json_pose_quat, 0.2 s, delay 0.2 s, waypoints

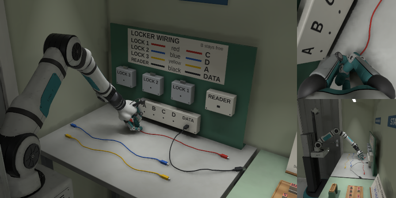R 780 57 28, 57 -36 -74, -62 40 -67, 31, tips 0 19 123, -21 7 81, 15 20 147, -16 20 146, 11 13 101. Base. Camera -394 -711 788, 77 48 -41, 53 -85 1
{"arm": {"position": [0.780, 0.057, 0.028], "rotation": [0.173, -0.447, 0.819, -0.316], "gripper": 0.031, "thumb": [0.000, 0.019, 0.123], "index": [-0.021, 0.007, 0.081], "middle": [0.015, 0.020, 0.147], "ring": [-0.016, 0.020, 0.146], "little": [0.011, 0.013, 0.101]}, "base": [0.000, 0.000, 0.000]}

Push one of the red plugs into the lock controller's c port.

{"arm": {"position": [0.748, 0.060, 0.028], "rotation": [0.171, -0.451, 0.817, -0.316], "gripper": 0.036, "thumb": [0.000, 0.027, 0.108], "index": [-0.020, 0.006, 0.092], "middle": [0.016, 0.022, 0.147], "ring": [-0.015, 0.021, 0.147], "little": [0.018, 0.009, 0.094]}}
